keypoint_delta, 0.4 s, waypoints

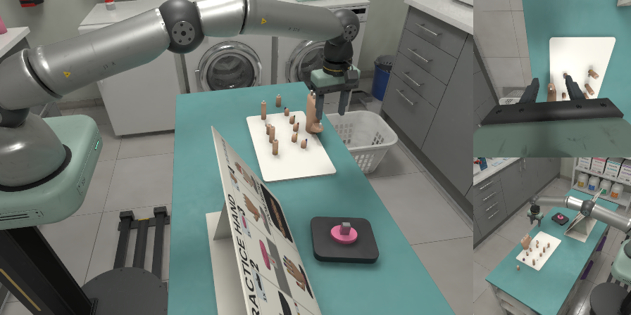R 231 465 739, 3 100 1, -98 3 -21, 54. Base. Camera 623, -3 64 77, 100 5 0

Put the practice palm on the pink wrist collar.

R502499513499501496498500504 B500500500
